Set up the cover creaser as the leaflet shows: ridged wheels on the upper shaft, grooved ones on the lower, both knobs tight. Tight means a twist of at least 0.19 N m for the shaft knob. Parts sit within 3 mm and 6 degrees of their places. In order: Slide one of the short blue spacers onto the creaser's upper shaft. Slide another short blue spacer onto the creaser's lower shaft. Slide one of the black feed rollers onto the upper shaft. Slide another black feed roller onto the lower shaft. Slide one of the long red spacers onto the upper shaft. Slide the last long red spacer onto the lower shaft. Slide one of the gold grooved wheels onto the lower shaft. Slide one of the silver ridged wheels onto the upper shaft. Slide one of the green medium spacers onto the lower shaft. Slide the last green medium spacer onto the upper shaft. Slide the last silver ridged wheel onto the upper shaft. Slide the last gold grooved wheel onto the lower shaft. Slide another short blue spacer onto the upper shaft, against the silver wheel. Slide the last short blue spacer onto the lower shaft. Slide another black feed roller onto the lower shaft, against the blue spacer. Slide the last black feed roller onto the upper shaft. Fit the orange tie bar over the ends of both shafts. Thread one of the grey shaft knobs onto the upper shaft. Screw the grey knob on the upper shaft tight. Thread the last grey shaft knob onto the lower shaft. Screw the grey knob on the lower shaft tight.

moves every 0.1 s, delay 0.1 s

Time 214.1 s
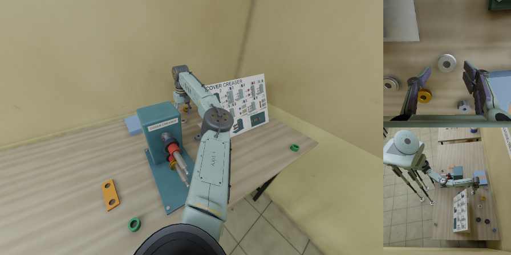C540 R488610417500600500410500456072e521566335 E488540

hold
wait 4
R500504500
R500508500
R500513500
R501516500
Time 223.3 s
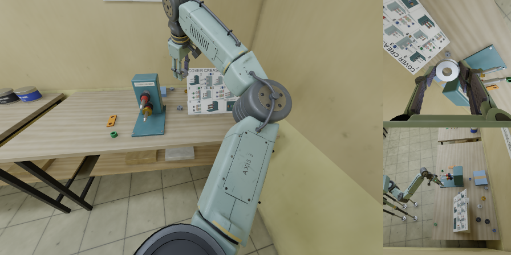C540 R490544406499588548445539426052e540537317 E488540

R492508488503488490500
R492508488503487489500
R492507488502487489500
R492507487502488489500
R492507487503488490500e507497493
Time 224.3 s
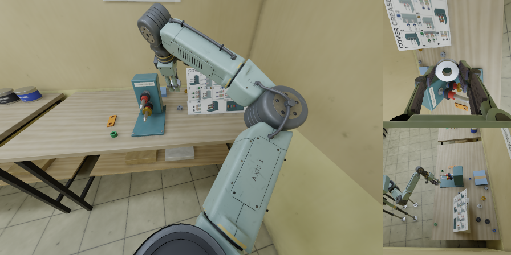C540 R482552393508580559500559419052e548541314 E488540

R492507487502488489500
R492508488503488489500
R492508488503488489500
R491508488503488490500
R491507488503487490500
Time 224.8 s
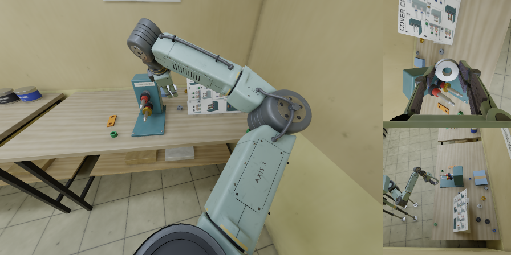C540 R477557387510576565529560426052e550541312 E488540

R491508488503487489500
R491508488503487489500
R491508489503488489500
R490508490504489489500e501503501
R490508491506490489500e499508506
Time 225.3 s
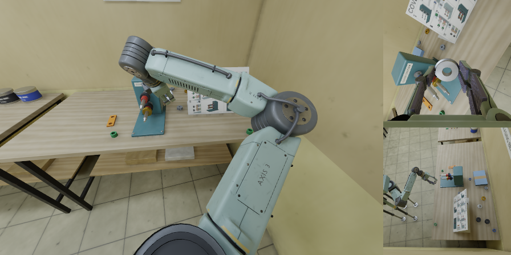C540 R472561381509569572558555440052e551542312 E488540

R489508492508491489500
R489508494509492489500
R488508494510492488500
R488510495510492489500
R488510495509493489500e494504506
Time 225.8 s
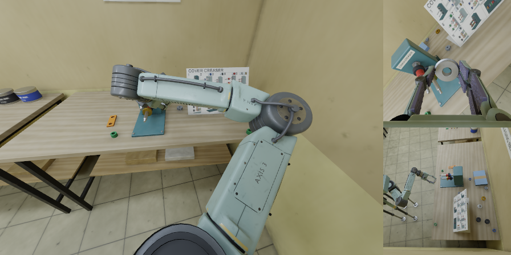C540 R466566377510554583577550459052e550542313 E488540

R487510495509493489500e493511511
R487509495510493489500
R488509495510492489500
R488508495510492489500e494503506
R488509495510492489500e494511511
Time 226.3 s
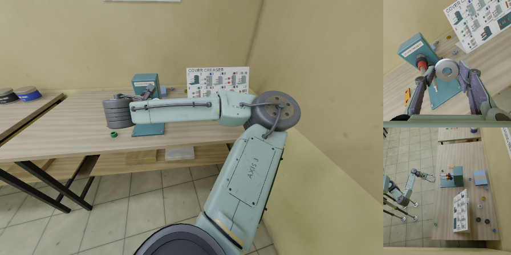C540 R460571375507537593590538478052e546544317 E488540

R488510496510492489500
R487510496510492488500
R487509496510493488500e491504507
R486509496510493489500e491512510
R484511498510493490500
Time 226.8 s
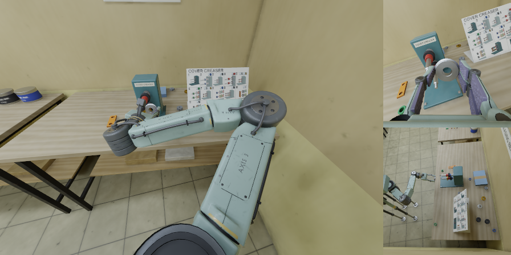C540 R454576373501521598597523494052e542547321 E488540

R480510500511492489500e483501510
R476510503511493489500e481510514
R474510506510493490500e480514516
R479508505508495492500
R486504503505496495500
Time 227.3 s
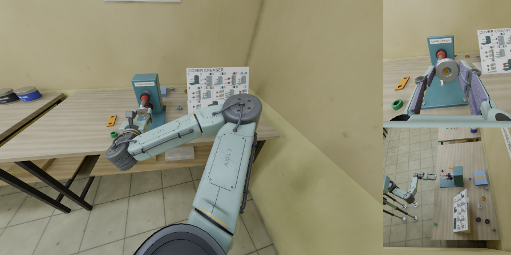C540 R443581374491503600599504509052e532551328 E488540

R494502500502498498500
hold
R500500500
hold
R500499500501500500500
hold
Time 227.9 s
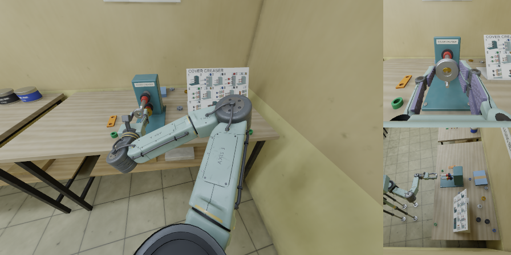C540 R440583375488500599599501512052e531551328 E488540

hold
R500500500
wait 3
R500500501
R500500503
R500500506
R500500506
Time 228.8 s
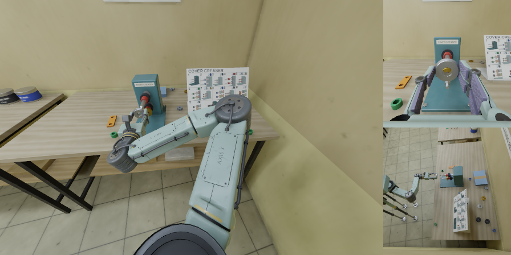C540 R440583376488500599599501512052e531551328 E488540

R500500506500500499500
R499500506
R499500506
R499500506
R500499506
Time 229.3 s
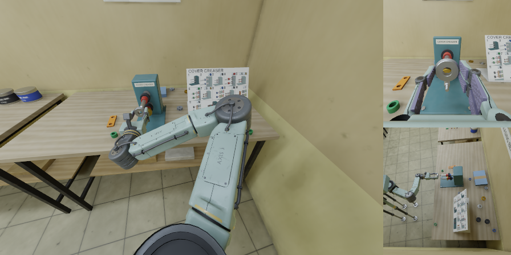C540 R440583379488500599599500512052e531552328 E488540

R500499506
R500499505
R499500505
R499500506
R499500506
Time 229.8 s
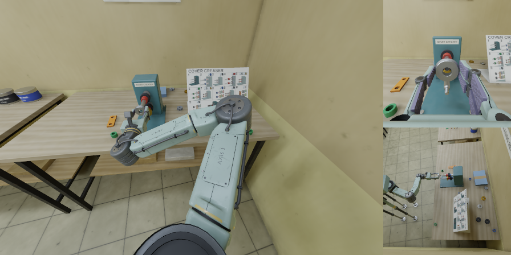C540 R440583382488500599599500512052e531552328 E488540

R499500506
R499499505
R499499505
R499499506
R500500506
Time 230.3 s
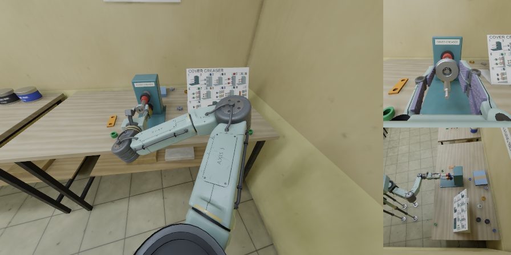C540 R439583386488500599599500512052e531552328 E488540

R500500506
R499500505
R499500505
R499500506
R499500506
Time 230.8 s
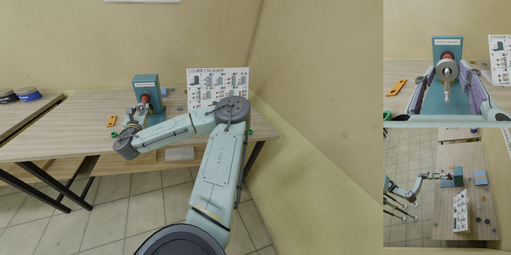C540 R439583388488500599599500512052e531553329 E488540

R499500506
R499500506
R500500506
R499500506
R499500506
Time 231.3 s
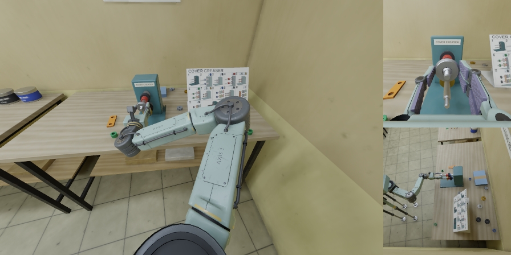C540 R438583392488500599599500512052e531553329 E488540

R499500506
R499500505
R499499506
R499500506
R500500506
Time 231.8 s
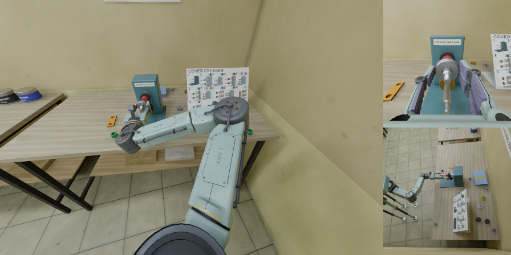C540 R438583394488500599599500512052e530553329 E488540

R500500505
R500500506
R499499506
R499499506
R499499506
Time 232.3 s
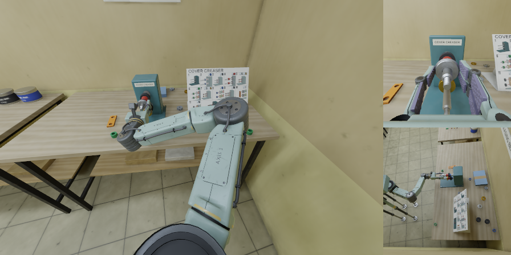C540 R438583398488500599599500512052e530554329 E488540

R500500506
R500500506
R499499506
R499499506
R499499505
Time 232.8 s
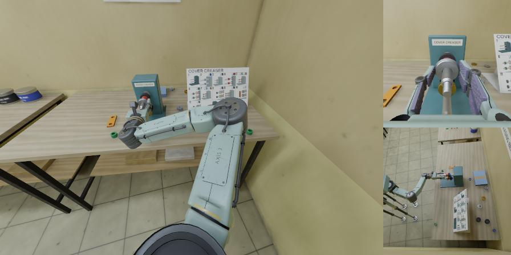C540 R437583401488500599599500512052e530554330 E488540

R500500505
R500500506
R500499506
R499499506
R499499506
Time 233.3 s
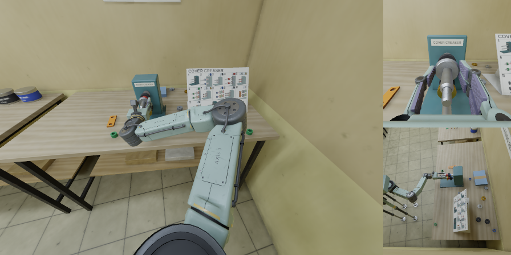C540 R437583404488500599599500512052e529555330 E488540

R499500506
R499500506
R499500505
R499500504
hold
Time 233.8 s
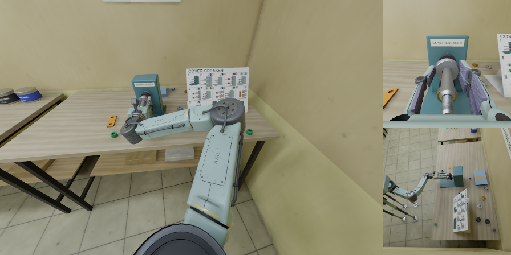C540 R437583406488500599599500512052e529556331 E488540

hold
hold
R500500499500500500516
hold
hold
hold
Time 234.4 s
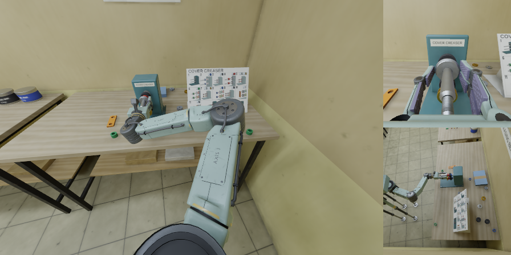C540 R436583406488500599599500512062e529556331 E488540

hold
hold
hold
hold
R501500493
R502500484e502495497
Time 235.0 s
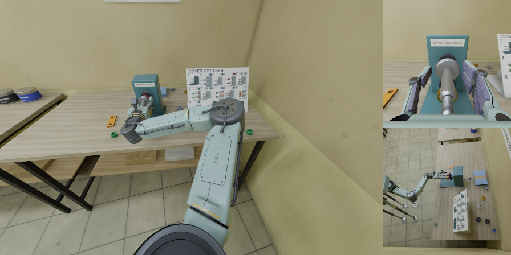C540 R437583405488500599599500512068e529555330 E488540

R503499472
R504499465
R505499461
R505500461
R504500460e501494498
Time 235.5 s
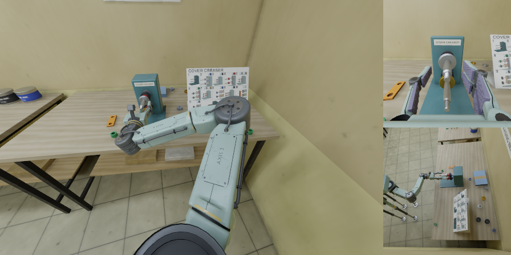C540 R439582388488500599599500512068e531552328 E488540

R505500463
R504500472
R503500483
R501500492
hold
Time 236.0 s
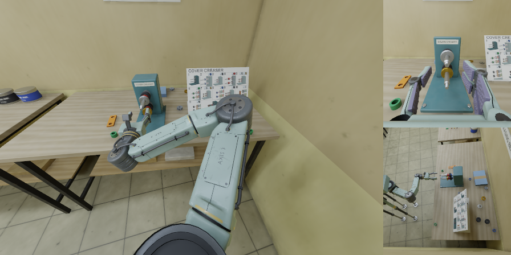C540 R440582375488500599599500512068e531551328 E488540

hold
hold
R496500499497501501500
R490501498494503502500
R483501496490505503500
R479502495487506504500
